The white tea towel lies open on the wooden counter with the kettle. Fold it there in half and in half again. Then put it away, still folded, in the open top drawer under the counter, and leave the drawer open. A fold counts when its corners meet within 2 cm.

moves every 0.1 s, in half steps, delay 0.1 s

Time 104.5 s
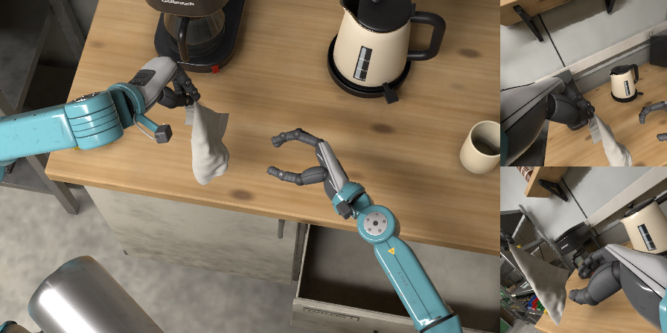C567 R505812388403518519517491598040t515520625i524574625m507575625e572809288 L467772397540591509482517403000t518455624i527448626m505461620e381770368

hold
hold
hold
hold
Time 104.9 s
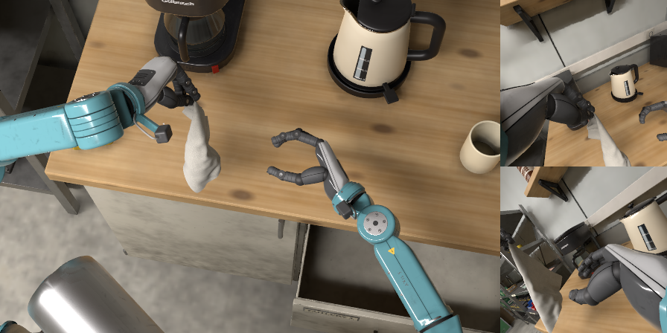C567 R505812388403518519517491598040t515520625i524574625m507575625e572809288 L467772397540591509482517403000t518455624i527448626m505461620e381770368

hold
hold
hold
hold
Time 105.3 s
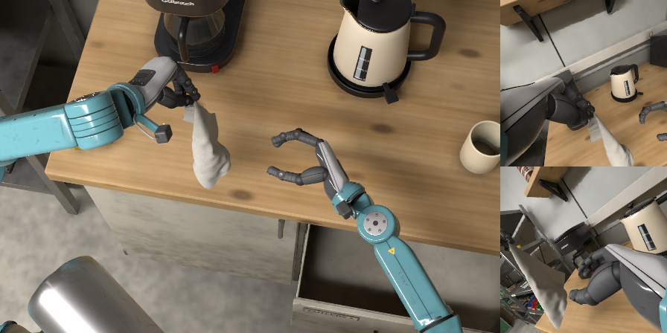C567 R505812388403518519517491598040t515520625i524574625m507575625e572809288 L467772397540591509482517403000t518455624i527448626m505461620e381770368

hold
hold
hold
hold
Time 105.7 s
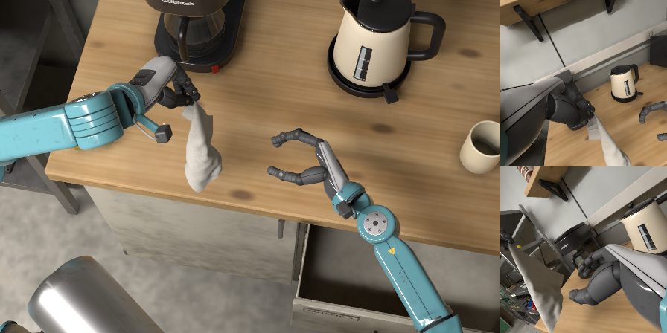C567 R505812388403518519517491598040t515520625i524574625m507575625e572809288 L467772397540591509482517403000t518455624i527448626m505461620e381770368

hold
hold
hold
hold
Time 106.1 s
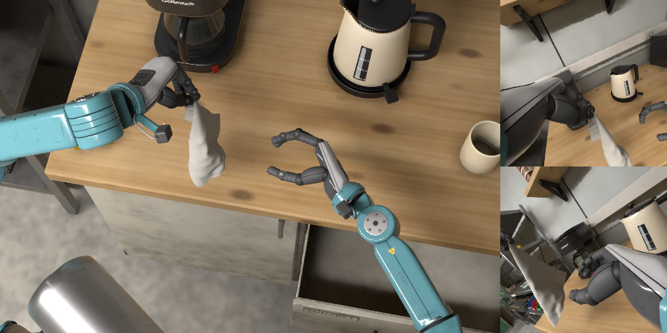C567 R505812388403518519517491598040t515520625i524574625m507575625e572809288 L467772397540591509482517403000t518455624i527448626m505461620e381770368

hold
hold
hold
hold
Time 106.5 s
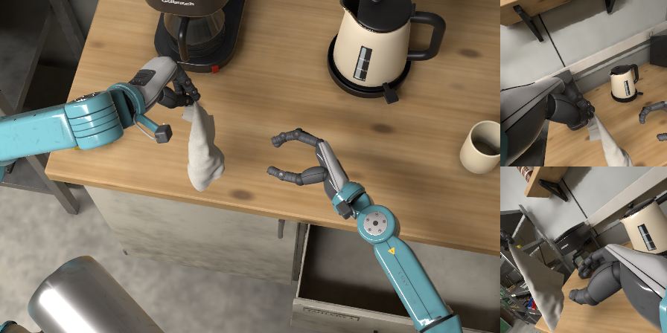C567 R505812388403518519517491598040t515520625i524574625m507575625e572809288 L467772397540591509482517403000t518455624i527448626m505461620e381770368

hold
hold
hold
hold
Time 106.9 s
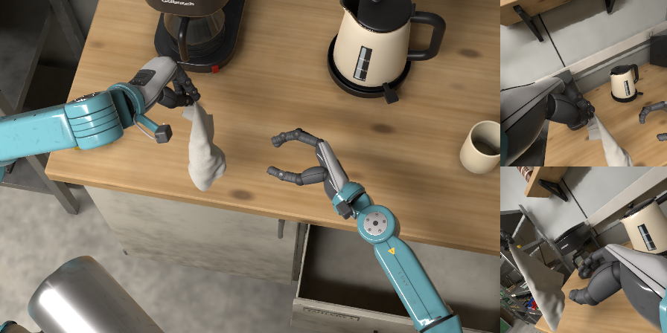C567 R505812388403518519517491598040t515520625i524574625m507575625e572809288 L467772397540591509482517403000t518455624i527448626m505461620e381770368

hold
hold
hold
hold
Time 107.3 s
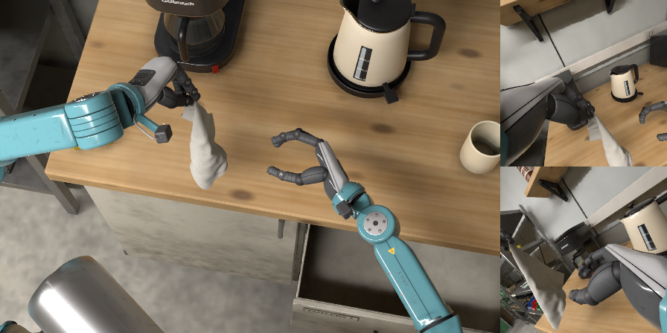C567 R505812388403518519517491598040t515520625i524574625m507575625e572809288 L467772397540591509482517403000t518455624i527448626m505461620e381770368

hold
hold
hold
hold
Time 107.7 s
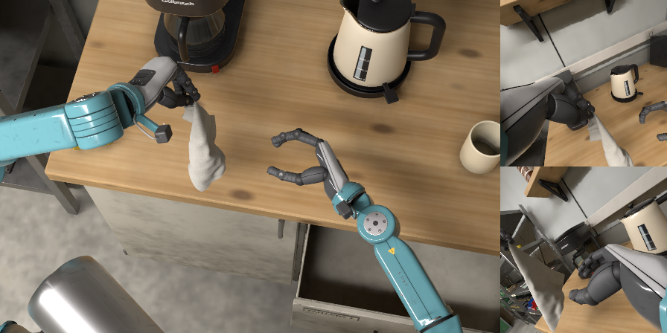C567 R505812388403518519517491598040t515520625i524574625m507575625e572809288 L467772397540591509482517403000t518455624i527448626m505461620e381770368

hold
hold
hold
hold
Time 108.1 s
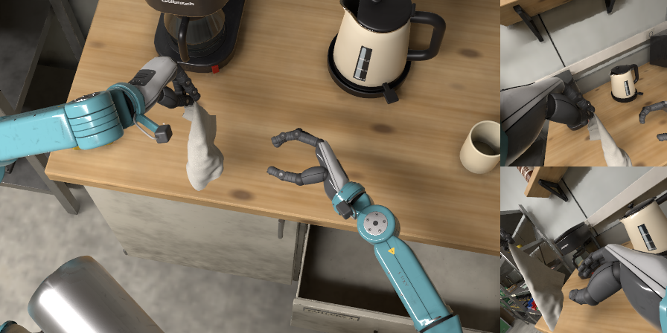C567 R505812388403518519517491598040t515520625i524574625m507575625e572809288 L467772397540591509482517403000t518455624i527448626m505461620e381770368

hold
hold
hold
R496500498499500502500 L498500499502514501500
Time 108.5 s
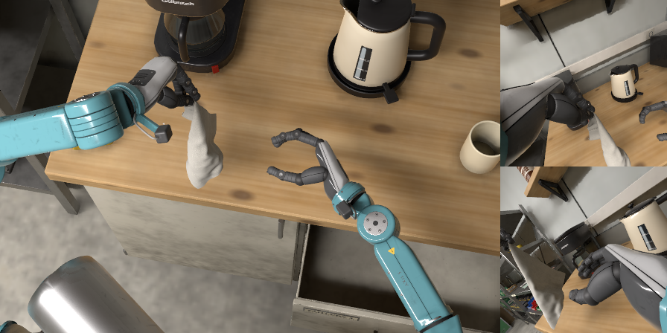C567 R505812388403518519517491598040t515520625i524574625m507575625e572809288 L467772397540591509482517403000t518455624i527448626m505461620e381770368

R492502499498498504500 L496500500502530501500
R487502499498498504500 L493500501502538501500e475520509
R489502500498498504500 L494500500502538501500
R490502498498496504500e498512506 L494498498504538502500
